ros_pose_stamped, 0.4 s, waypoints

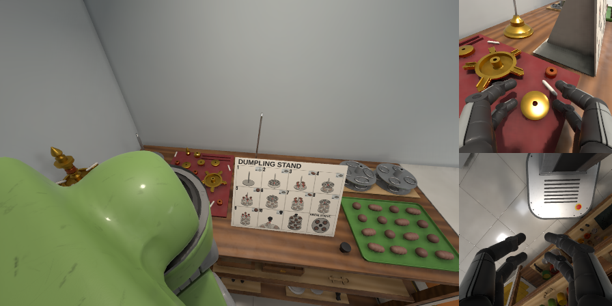R 191 -177 705, 0 0 -100, 0 100 0, 29, tips 18 -23 147, 18 23 146, -18 23 146, -18 -23 147. L 293 502 839, 79 -21 -58, -26 -97 0, 62, tips 18 39 147, 18 -39 147, -18 -39 146, -18 38 146. Base. Head 50 42. Camera 84 64 1547, 48 57 -67, 77 -64 0
right_pose: {position: {x: 0.1914, y: -0.1766, z: 0.7048}, orientation: {x: 0.000, y: -1.000, z: 0.000, w: 0.000}}
right_gripper: {position: 0.0294}
right_thumb: {thumb_x: 0.0184, thumb_y: -0.0228, thumb_z: 0.1466}
right_index: {index_x: 0.0184, index_y: 0.0226, index_z: 0.1463}
right_middle: {middle_x: -0.0184, middle_y: 0.0226, middle_z: 0.1463}
right_ring: {ring_x: -0.0184, ring_y: -0.0226, ring_z: 0.1466}
left_pose: {position: {x: 0.2930, y: 0.5021, z: 0.8393}, orientation: {x: 0.880, y: -0.117, z: 0.457, w: 0.059}}
left_gripper: {position: 0.0618}
left_thumb: {thumb_x: 0.0185, thumb_y: 0.0392, thumb_z: 0.1465}
left_index: {index_x: 0.0184, index_y: -0.0386, index_z: 0.1466}
left_middle: {middle_x: -0.0184, middle_y: -0.0389, middle_z: 0.1463}
left_ring: {ring_x: -0.0184, ring_y: 0.0382, ring_z: 0.1462}
base: {forward: 0.0000, left: 0.0000, turn_left: 0.000}
head: {pan: 0.871, tilt: 0.733}

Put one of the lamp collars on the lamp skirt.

right_pose: {position: {x: 0.1915, y: -0.1763, z: 0.7049}, orientation: {x: 0.000, y: -1.000, z: -0.001, w: 0.000}}
right_thumb: {thumb_x: 0.0184, thumb_y: -0.0230, thumb_z: 0.1466}
right_index: {index_x: 0.0184, index_y: 0.0228, index_z: 0.1463}
right_middle: {middle_x: -0.0184, middle_y: 0.0228, middle_z: 0.1463}
right_ring: {ring_x: -0.0184, ring_y: -0.0227, ring_z: 0.1465}
left_pose: {position: {x: 0.2929, y: 0.5018, z: 0.8382}, orientation: {x: 0.880, y: -0.117, z: 0.457, w: 0.058}}
left_gripper: {position: 0.0436}
left_thumb: {thumb_x: 0.0185, thumb_y: 0.0275, thumb_z: 0.1451}
left_index: {index_x: 0.0184, index_y: -0.0235, index_z: 0.1441}
left_middle: {middle_x: -0.0184, middle_y: -0.0238, middle_z: 0.1439}
left_ring: {ring_x: -0.0184, ring_y: 0.0228, ring_z: 0.1438}
base: {forward: -0.0003, left: 0.0000, turn_left: 0.000}
